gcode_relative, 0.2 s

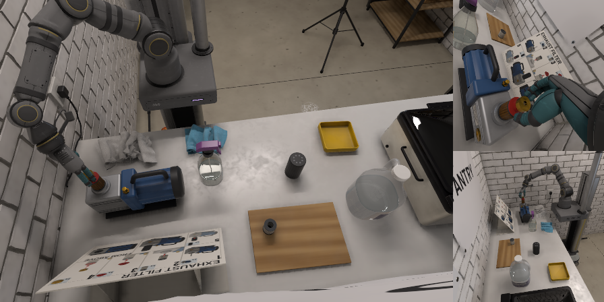R 489 -221 230, 0 0 -100, 82 57 0, 38, tips 13 14 105, 18 65 106, 3 65 106. Base. Camera 879 139 923, -51 6 -86, 14 99 -2

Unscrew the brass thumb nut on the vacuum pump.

G91 G1 X-0.2 Y0.3 Z0.6 A0.1 B0.3 C-20.2 S38.5
